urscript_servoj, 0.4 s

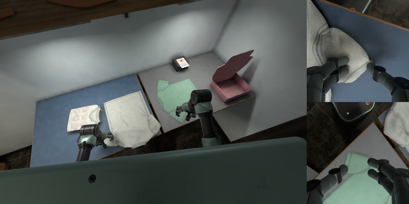R joints -6 3 111 10 -101 -63, 395 -226 933, 6 11 -99, 41 90 13, 35, tips 0 -27 145, 12 26 147, -12 26 147. L joints -16 9 95 9 -79 -59, 320 288 800, 1 0 -100, -50 87 0, 32, tips 0 25 146, 12 -24 147, -12 -24 147. Torso joints 886. Base. Camera 118 -7 1630, 49 -5 -87, -11 -99 0
servoj([-0.1040, 0.0610, 1.9340, 0.1749, -1.7643, -1.0967]) # right
rq_move(183) # right
set_thumb([0.000, -0.027, 0.145]) # right
set_index([0.012, 0.026, 0.147]) # right
set_middle([-0.012, 0.026, 0.147]) # right
servoj([-0.2758, 0.1584, 1.6595, 0.1561, -1.3759, -1.0368]) # left
rq_move(191) # left
set_thumb([0.000, 0.025, 0.146]) # left
set_index([0.012, -0.024, 0.147]) # left
set_middle([-0.012, -0.024, 0.147]) # left
set_torso([0.886])
set_base([0.000, 0.000, 0.0000])

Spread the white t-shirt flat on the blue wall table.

servoj([-0.1036, 0.0609, 1.9330, 0.1747, -1.7644, -1.0968]) # right
servoj([-0.2748, 0.1577, 1.6550, 0.1557, -1.3725, -1.0373]) # left
rq_move(215) # left
set_thumb([0.000, 0.017, 0.144]) # left
set_index([0.012, -0.018, 0.146]) # left
set_middle([-0.012, -0.017, 0.145]) # left
set_base([0.000, 0.000, -0.0001])
